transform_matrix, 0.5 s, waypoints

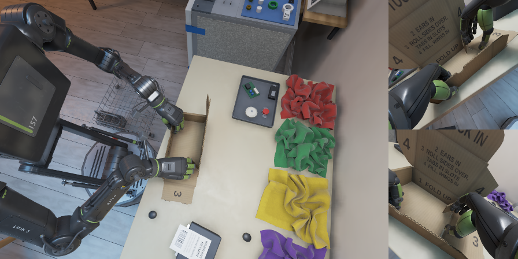R 487 -55 845, 14 22 -97, 98 9 16, 40, tips 15 19 124, 21 73 126, 4 75 126, -12 75 122, -27 77 109. L 429 88 818, -1 -19 -98, -96 29 -5, 0, tips 15 -43 124, 21 -56 125, 4 -52 124, -12 -49 121, -27 -51 109. Base. Camera 565 -213 1615, -6 37 -93, 99 12 -1
right matrix: -0.117 0.984 0.138 0.487 0.972 0.085 0.217 -0.055 0.202 0.159 -0.966 0.845; gripper: 0.040; thumb: 0.015 0.019 0.124; index: 0.021 0.073 0.126; middle: 0.004 0.075 0.126; ring: -0.012 0.075 0.122; little: -0.027 0.077 0.109
left matrix: -0.294 -0.956 -0.005 0.429 -0.938 0.290 -0.192 0.088 0.185 -0.052 -0.981 0.818; gripper: 0.000; thumb: 0.015 -0.043 0.124; index: 0.021 -0.056 0.125; middle: 0.004 -0.052 0.124; ring: -0.012 -0.049 0.121; little: -0.027 -0.051 0.109
base: 0.000 0.000 0.000

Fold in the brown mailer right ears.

right matrix: -0.122 0.914 0.388 0.510 0.972 0.031 0.231 -0.028 0.199 0.405 -0.892 0.848; middle: 0.004 0.074 0.126
left matrix: -0.291 -0.957 -0.014 0.428 -0.939 0.288 -0.188 0.090 0.184 -0.042 -0.982 0.812; thumb: 0.017 -0.081 0.101; index: 0.020 -0.031 0.113; middle: 0.005 -0.047 0.123; ring: -0.012 -0.046 0.119
